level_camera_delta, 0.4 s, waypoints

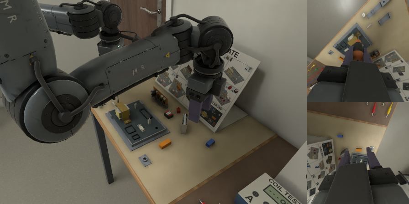R 125 397 450, 0 100 0, -61 0 -79, 52. L -138 428 692, 0 100 -1, 33 1 95, 28. Base. Camera 630, 0 63 78, 100 0 0

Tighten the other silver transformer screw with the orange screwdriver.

R500500500 L497504500501583500472 B500500500
